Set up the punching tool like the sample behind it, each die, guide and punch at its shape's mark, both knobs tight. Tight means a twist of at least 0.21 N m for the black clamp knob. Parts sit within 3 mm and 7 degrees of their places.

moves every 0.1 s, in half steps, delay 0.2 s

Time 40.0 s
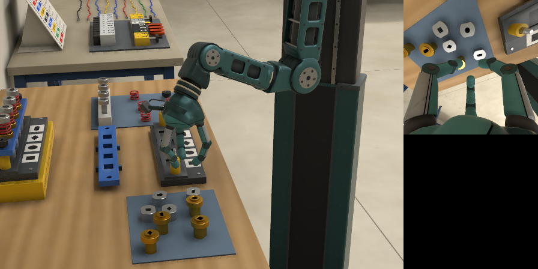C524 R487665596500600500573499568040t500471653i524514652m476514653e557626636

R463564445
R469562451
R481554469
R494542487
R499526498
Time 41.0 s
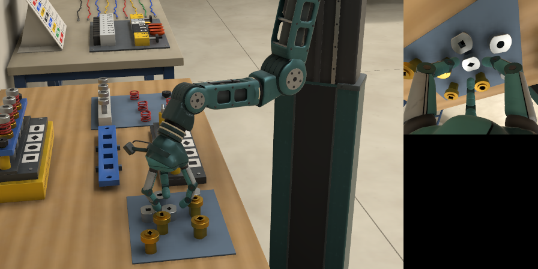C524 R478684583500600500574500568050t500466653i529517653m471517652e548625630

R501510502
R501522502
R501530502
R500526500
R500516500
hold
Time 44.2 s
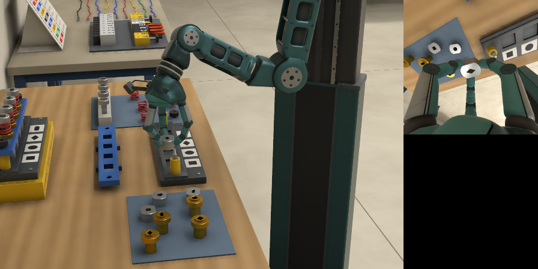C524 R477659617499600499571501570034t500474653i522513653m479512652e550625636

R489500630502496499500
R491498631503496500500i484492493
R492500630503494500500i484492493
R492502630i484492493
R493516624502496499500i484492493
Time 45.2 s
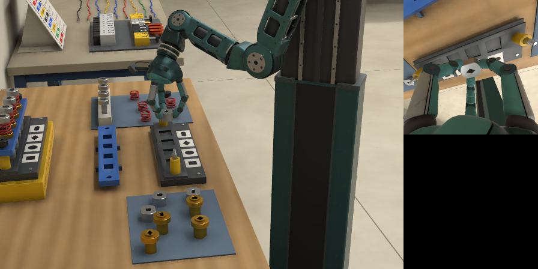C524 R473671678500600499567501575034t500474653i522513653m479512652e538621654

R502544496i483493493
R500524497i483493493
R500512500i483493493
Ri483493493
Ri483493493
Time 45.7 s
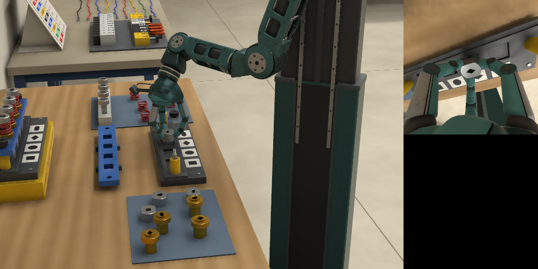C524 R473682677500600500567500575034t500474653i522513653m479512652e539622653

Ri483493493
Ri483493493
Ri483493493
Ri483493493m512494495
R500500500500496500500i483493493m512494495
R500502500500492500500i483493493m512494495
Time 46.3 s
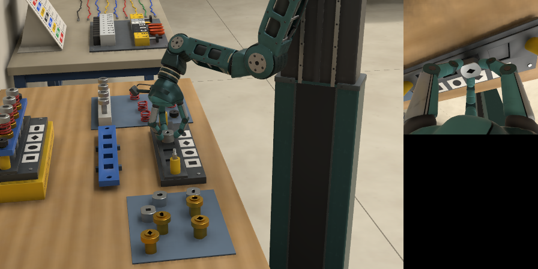C524 R473682677500600500567500575034t500474653i522513653m478512652e539622653

R500504500500490500500i483494493m512494495
R500506500i483494493m512494495
R500508500i483494493m512494495
R498510501i483494493m512494495
R500510500i483494493m512494495
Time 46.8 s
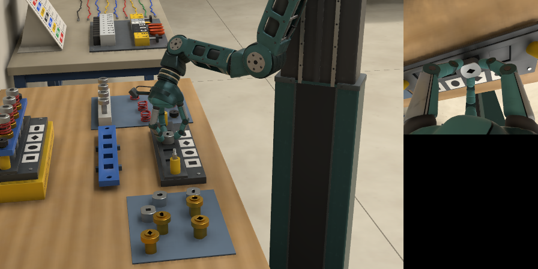C524 R473684677500600500563500578034t500474653i522513653m478512652e538621654

R500510500i482494493m512494495
R500506500i482494493m512494495
Ri482494493m512494495
Ri483494493m512494495
Ri483494493m512494495
Ri483494493m512494495
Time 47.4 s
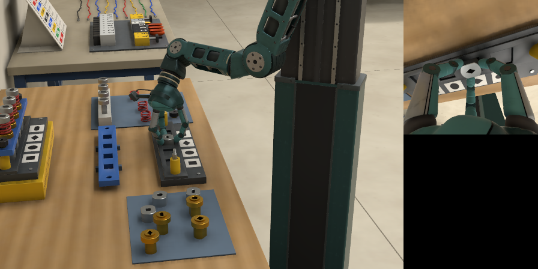C524 R473686677500600500563500578037t500473653i523513653m478513652e538621654

R500502500t500507498i491497497m506497498
Rt500499500i499500500m501500500
R500500500i501500500m499500500
R500498500t500499500i501501500m499501500
R500486500t500498500i502501500m498501500
R500464500t500498500i502501500m498501500
R502432499t500492500i507504500m493504500
R502400499t500491500i508505500m491505500
R498396473499498498500
R494416429499494498500
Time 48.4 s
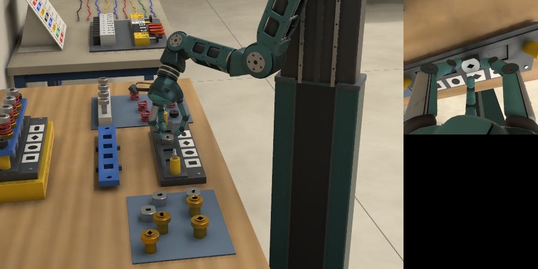C524 R473676677500600500563500578048t500467653i528516653m473516653e538621654

R492448389499490498500
R492476367499490498500
R493492362499490498500
R493500362499488498500
R491500363498486501500
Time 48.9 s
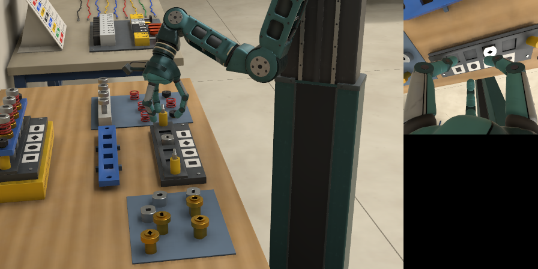C524 R471661655500600500558500582060t500462653i533519653m467519653e540623645

R491500363498486501500
R491500363498488501500
R490500362498488501500
R489500360497488500500
R490502362497488500500
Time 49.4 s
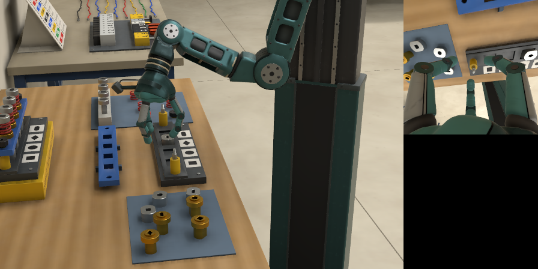C524 R469661620500600501548499588060t500462653i533519653m467519653e540623636

R490514367498490501500
R492532373498492501500
R492560401498494501500
R496590446
R498598486
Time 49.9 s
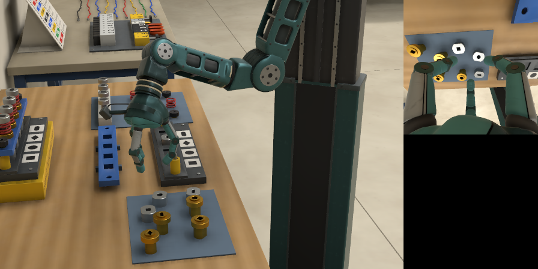C524 R467665586501600501540499592060t500462653i533519653m467519653e533620626

R500580503
R498552504
R500526503
R500510500
hold
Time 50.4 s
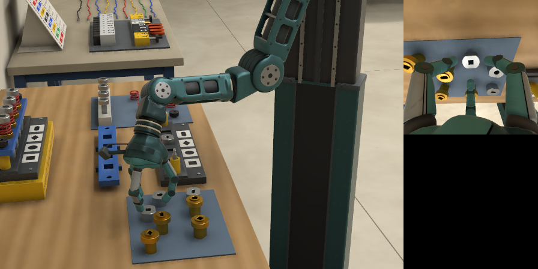C524 R467684582500600500540500592060t500462653i533519653m467519653e534620625

hold
R498500501
hold
R498506501t500506500i495497500m505497500
R499516498
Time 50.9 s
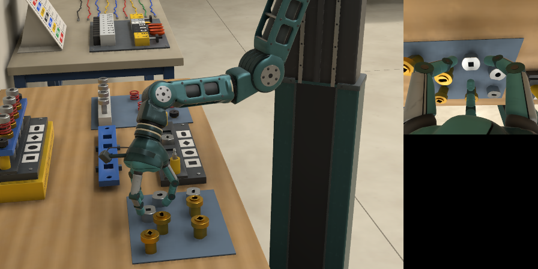C524 R467685582500600500540500592060t500462653i533519653m467519653e534621626

R499524498t500506500i494497500
R499526498t500503499i496498499m503499499
R498522501t500507498i492495497m507496498
Rt500501500i499499500m502499500
hold
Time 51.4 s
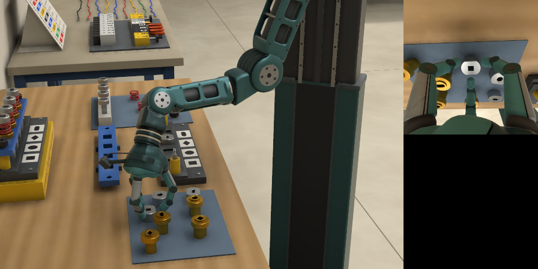C524 R466689582500600500540500592045t500469652i526515653m472516652e533620625

Ri503502501
Rt500499500i501501500
Rt500506500i495497500m504498500
Rt500506500i495497500
Rt500503500i495497500m504498500
Rt500499499i500500499m504498500
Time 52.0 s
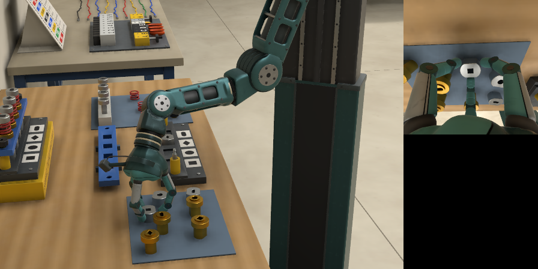C524 R466690582500600500540500592039t500473653i524514653m476514652e533620625

Rt500505498i494497497m504497498
Rt500510497i489494496m509495496
Rt500510497i489493496
Rm509495496
R500486500
R500460500
R499426498t500509497m510494496
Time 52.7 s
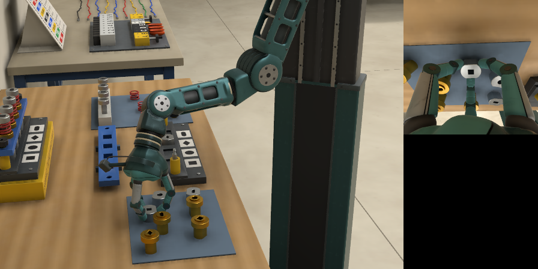C524 R466690582500600500540500592034t500475652i522513652m478513652e533620625

R499394498
R504384515t500510496i488493495m511494495
R508390543t500511496i486492494m512493494
R515418579m513492494
R521454611
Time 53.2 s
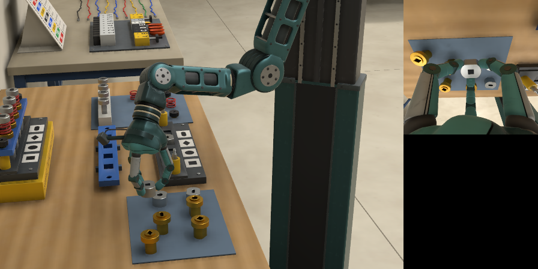C524 R467668584499600500539501592034t500475652i522513652m478513652e534621627

R525482631
R526496638
R526500638502502499500
R526502638
R524510637
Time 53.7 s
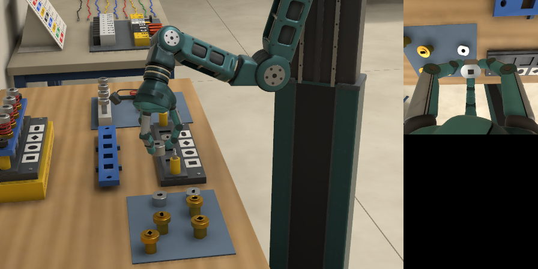C524 R472659613499600499540501592034t500475652i522513652m478513652e542624637

R523524632
R520554604
R512588558
R505598522
R501580504
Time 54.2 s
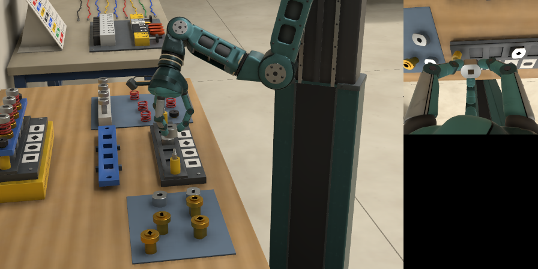C524 R478667644500600499540501591034t500475652i522513652m478513652e547625642

R500550500
R502526499
R500512500
hold
R500500500
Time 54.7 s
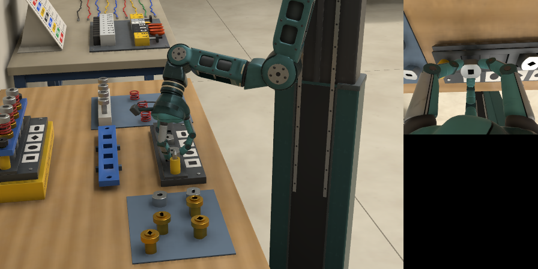C524 R478682645500600500540500591034t500475652i522513652m478513652e548625642

hold
hold
R500500500
R497502500
R496504501498500501500
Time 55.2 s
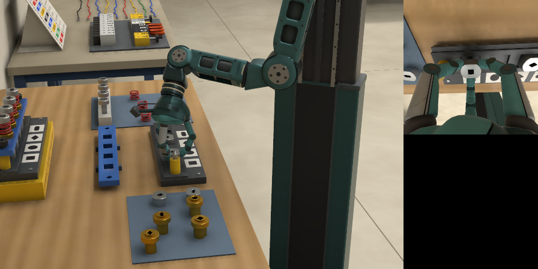C524 R478683645500600500540500591034t500475652i522513652m478513652e548625642

R497504500
R500506500
R500508500
R500508500
R500508500
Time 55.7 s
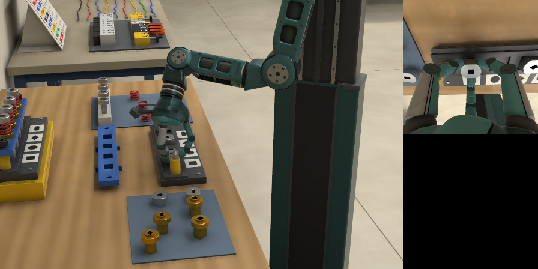C524 R477684645499600499540501591034t500475652i522513652m478513652e548625642

R500508500
R500508500
R500506500
hold
hold
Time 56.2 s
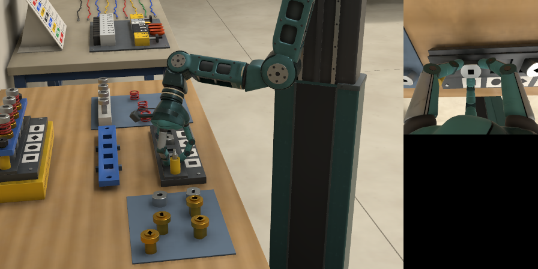C524 R477686645499600499540501591033t500475652i522513652m478513652e548625642

Rt500506498i493496497m507496497
R500502500t500499500i499500500m501500500
Ri501500500m499500500
R500496500t500499500i501501500m499501500
R500480500t500498500i502501500m498501500
R500460500t500497500i502501500m498501500
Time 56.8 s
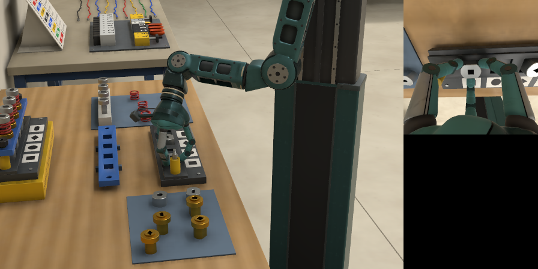C524 R477686645499600499540501591037t500473653i523514653m476514652e548625642

R503430500t500492500i507504500m493504500
R502408493500500497500t500490500i509505500m491505500
R496412464500504497500m493504500
R490434427502510499500
R489466397502514499500
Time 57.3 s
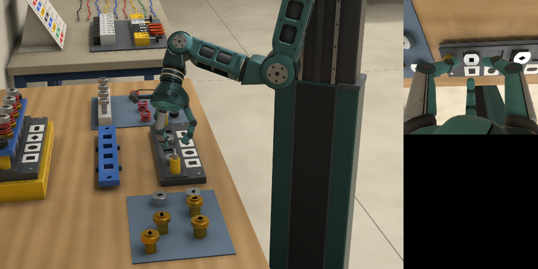C524 R477669642500600500541500591057t500463653i532518653m468518652e547625642

R487486383499516498500
R487498377499516498500
R485504377498518501500
R487522385498514501500
R488544400498510501500
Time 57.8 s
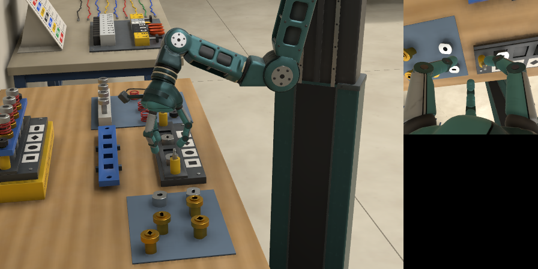C524 R474664614501600501553499585060t500462653i533519653m467519652e546625636

R494570440498506501500
R498584476
R500576500
R501556504
R501532504
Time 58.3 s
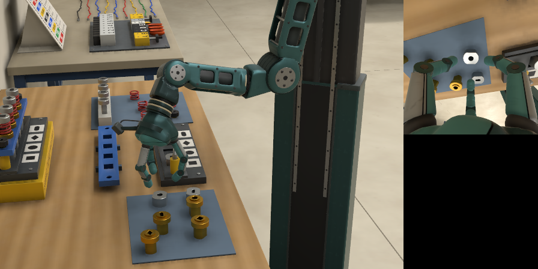C524 R472680600501600500558499582060t500462653i533519653m467519652e545624633

R501516502
hold
hold
hold
R499510498500502500500t500503500i497499500m502499500
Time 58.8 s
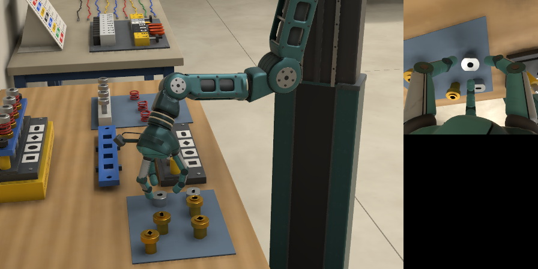C524 R472685600500600500558500582060t500462653i533519653m467519652e546624633

R499522498t500506500i496497500m504498500
R499526498501502502500m504498500
R499524498t500505500i496497500m504498500
Rt500501500i499499500m501500500
R500506500t500505499i495497499m505497499
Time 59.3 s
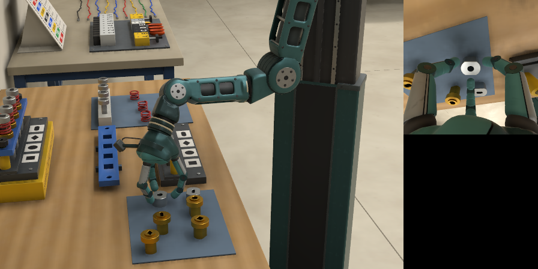C524 R472689600500600500559500581049t500468653i529517653m471517652e545624633

Rt500501500i498499500m502499500
Rt500503499i497498499m503498499
Rt500502500i499499500m501499500
Rt500504500i496498500m503498500
Rt500501501
Rt500499500i499500500m503498500
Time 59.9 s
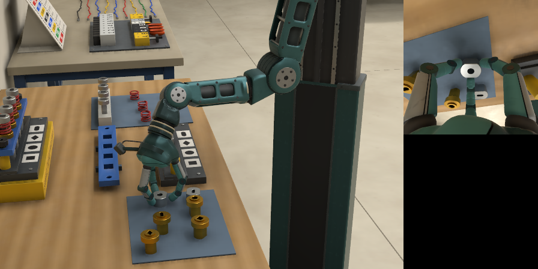C524 R472690600500600500559500581041t500472652i525514652m475515652e545624633

Ri501501500m503498501
Rm503498501
Rm504498500
Rm501499500
Rt500504499i495497499m505497498
Rt500506499i493496498m507496497
R500496500t500506498i493496497
R500474500t500506498i492496497m509495496
R500446500t500507497i491495496m510494495
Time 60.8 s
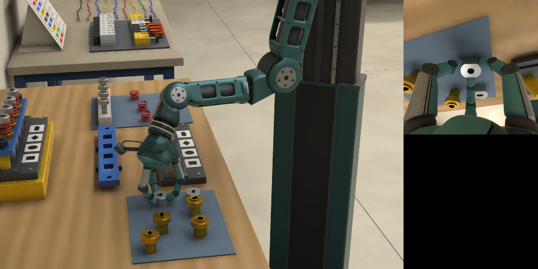C524 R472690600500600500559500581035t500473652i524514652m480512653e545624633

R500410500t500507497i490495496m511494495
R501388504t500508497i490494496
R501384526499496498500t500509497i488494495m512493494
R501400557500492497500t500510496i487493494m514492493
R504436594500488497500
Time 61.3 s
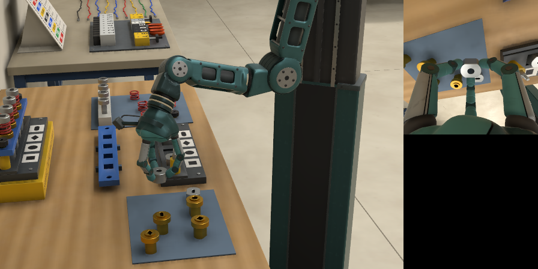C524 R472668601499600500558501581034t500474652i523513652m480512652e545624633

R506468621502486499500i487493495
R509490637502482499500
R507496638500480500500
R507500638500482500500
R506504637502484499500
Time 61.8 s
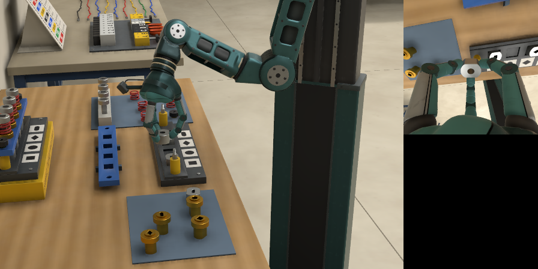C524 R474660631500600499547501588034t500474652i523513652m480512652e544624640

R506518634502484499500
R506536621502486499500
R505570580
R502594533
R502588506
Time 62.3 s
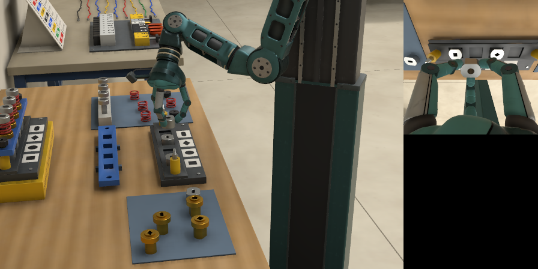C524 R475667661500600499536501593034t500474652i523513652m480512652e540623649

R502564499
R499536498
R500518500
R498506501
hold
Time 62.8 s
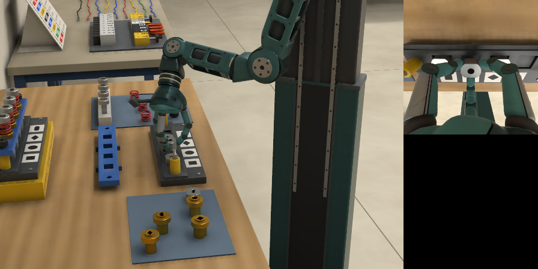C524 R475682661500600500536500593034t500474652i523513652m480512652e540623648

Ri487494495
Ri487494495
Ri487494495
Ri487494495
Ri487494495
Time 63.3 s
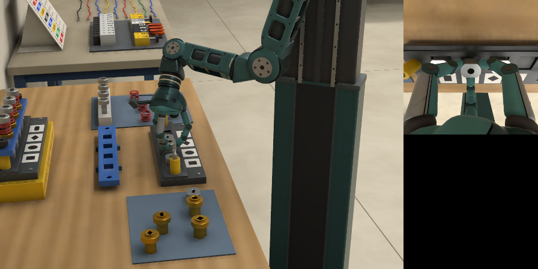C524 R475683661500600500536500593034t500474652i523513652m480512652e540623648

R502500499i487494495
R502502499i486494495
R502506499502500499500i486494495m513492494
R502510499i486494495
R499510498i486494494
R500510500i486494494
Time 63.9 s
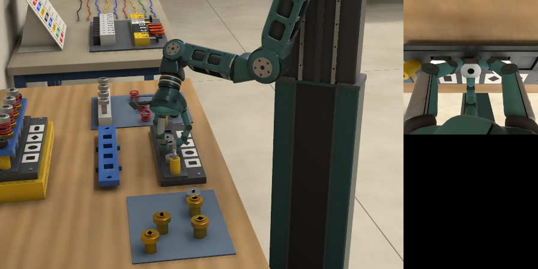C524 R475684661501600501536499593034t500474652i523513652m480512652e541623648

R500510500i486494494
R500510500i486494494
R500506500i486494494
Ri486495495
Ri487495495
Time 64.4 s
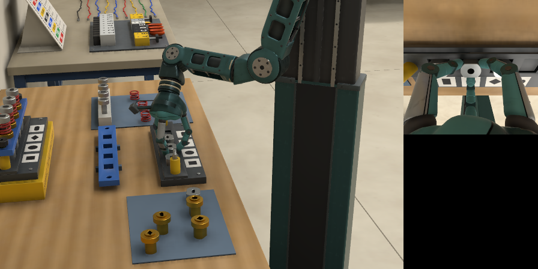C524 R475686661501600501536499593034t500474652i523513652m480512652e540623648

Ri486495495
Rt500507498i490496496m510494496
Rt500502499i496499499m503498499
R500500500t500499500i501500500m499500500
Rt500499500m499501500
R500496500t500499500i501501500m498501500
R500478500t500498500i502501500m498501500
R500454500t500494500i505503500m494503500
R502424499t500490500i508505500m489506500
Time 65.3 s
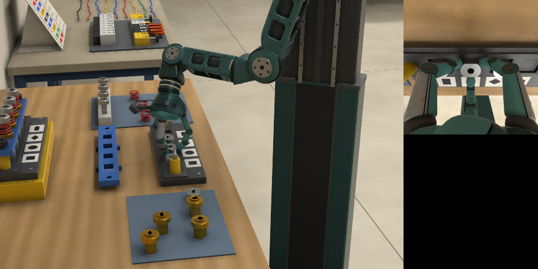C524 R475685661501600501536499593039t500471652i525514652m477513652e540623648

R503404495498502501500t500493500
R511410464498504501500
R522430427499506498500t500499500
R531460395499508498500
R535482381500512500500
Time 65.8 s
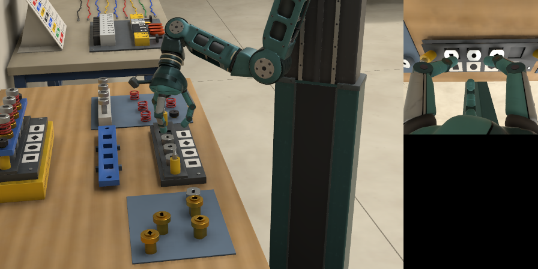C524 R477665654500600500538500592059t500462652i533519652m467519653e543624646

R539498375500512500500
R537500377497512500500
R537502380497512500500
R535506381498512501500
R535526386498510501500
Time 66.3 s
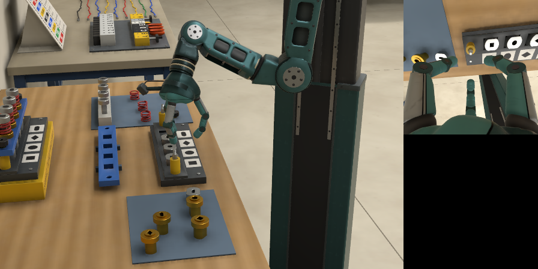C524 R487662623500600500548500588060t500462652i533519652m467519653e557626638

R530548399
R519574439497504500500
R506590476
R500582500
R500560503
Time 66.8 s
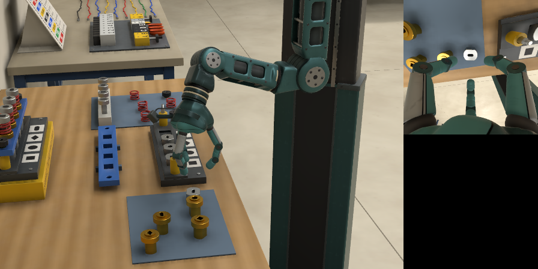C524 R493676603500600500552500585060t500462652i533519652m467519653e564626639

R498532501
R500516500
hold
hold
hold
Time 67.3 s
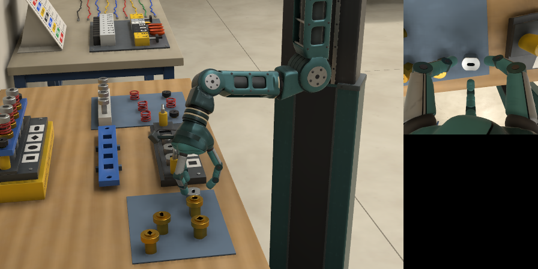C524 R493684604500600499552501585060t500462652i533519652m467519653e565626639

R498512501t500504500i496498500m504497500
R497522500503498500500
R497528500t500504500i496498500m504497500
R499524498t500504500i496498500m504498500
R500516500t500501500i498499500m502499500
Rt500504499i494496498m507496498
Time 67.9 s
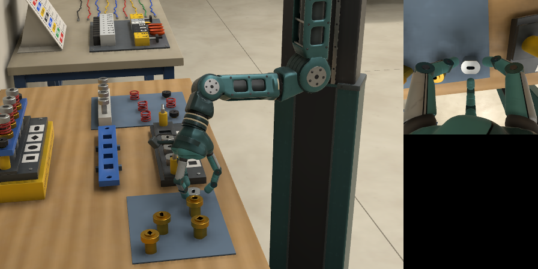C524 R492689604500600501552500586051t500466652i529517652m471517653e564626639

Rt500500501i499500500m501499500
Rt500504499i495497498m505497498
Rt500501501i500500501m501500501
Rt500504500i498499501m503498501
Rt500504500i502501501
Rt500505500m504498500
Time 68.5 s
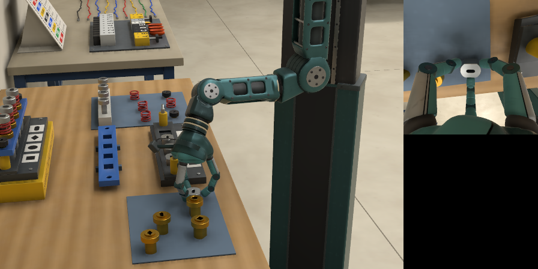C524 R492690604500600500552500586040t500471652i524514652m477513652e564626639

Rt500499500m505497500
Rt500502499i496498499m504498498
Rt500506497i491495497m508495496
R500500500t500509497i490494497m508495496
R500496500
R500476500m508495496
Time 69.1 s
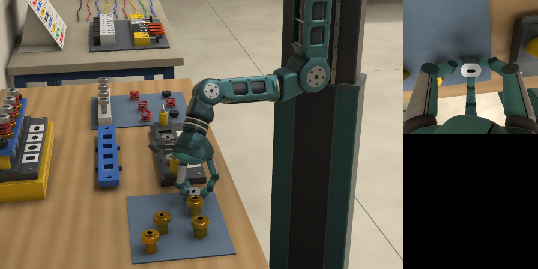C524 R492690604500600501552500586035t500473652i524514652m480512652e564626639

R500448500m508495496
R500416500m508495496
R500392503
R496384517t500509497i490493496m510493496
R490392537499498498500t500510497i488492495m511492495
